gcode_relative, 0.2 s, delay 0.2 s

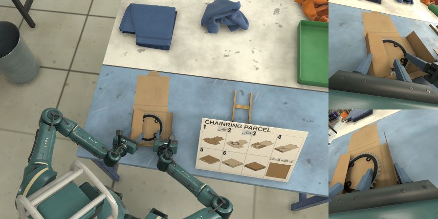R 517 -58 20, 76 33 -56, 31 -94 -14, 61. L 460 73 45, 83 -7 -55, -6 -100 4, 60. Base. Camera 88 -315 1455, 35 20 -92, 39 -92 -5

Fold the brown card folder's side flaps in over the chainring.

T1 G91 G1 X0.0 Y0.0 Z0.0 A0.0 B0.0 C0.0 S59.7
T2 G91 G1 X1.8 Y5.1 Z-1.5 A0.2 B0.2 C6.3 S64.4
